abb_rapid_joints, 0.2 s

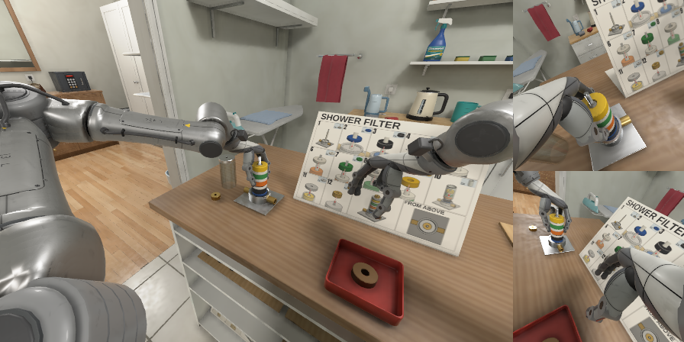R joints 84 40 -50 91 -95 72 -147, 581 68 1004, -16 20 -97, 76 64 0, 68, tips 12 9 134, 26 92 136, 7 93 136, -11 43 71. L joints 115 101 -114 128 83 -41 59, 580 366 962, 0 -27 -96, -100 0 0, 38, tips 14 -22 134, 26 -76 136, 7 -76 135, -11 -47 60. Torso joints 555. Head 35 28. Camera 130 55 1281, 72 51 -47, 58 -81 0
T_ROB_R: MoveAbsJ [84.3,39.7,-50.3,91.1,-94.6,72.2,-146.8], vmax, fine, tool0;
T_ROB_R: g_MoveTo 67.6;
T_ROB_R: Set_thumb [11.7,8.8,133.9];
T_ROB_R: Set_index [25.7,92.3,135.8];
T_ROB_R: Set_middle [7.2,92.9,135.5];
T_ROB_R: Set_ring [-10.6,43.3,71.3];
T_ROB_L: MoveAbsJ [114.5,100.7,-114.4,127.6,82.6,-41.1,59.1], vmax, fine, tool0;
T_ROB_L: g_MoveTo 37.7;
T_ROB_L: Set_thumb [13.9,-22.2,134.0];
T_ROB_L: Set_index [25.8,-76.4,135.6];
T_ROB_L: Set_middle [7.3,-75.8,135.3];
T_ROB_L: Set_ring [-11.0,-46.8,60.3];
Set_torso [554.7];
Set_head [35.5,27.9];

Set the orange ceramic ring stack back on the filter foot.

T_ROB_R: Set_thumb [11.5,9.0,133.8];
T_ROB_R: Set_index [25.7,92.7,135.8];
T_ROB_R: Set_middle [7.1,92.2,135.5];
T_ROB_R: Set_ring [-10.6,43.6,70.6];
T_ROB_L: MoveAbsJ [114.5,100.8,-114.4,127.7,82.6,-41.0,59.2], vmax, fine, tool0;
T_ROB_L: g_MoveTo 22.8;
T_ROB_L: Set_thumb [12.9,-40.8,130.0];
T_ROB_L: Set_index [24.5,-66.8,133.7];
T_ROB_L: Set_middle [7.2,-67.7,132.8];
T_ROB_L: Set_ring [-11.0,-46.2,60.4];
Set_head [35.3,27.9];
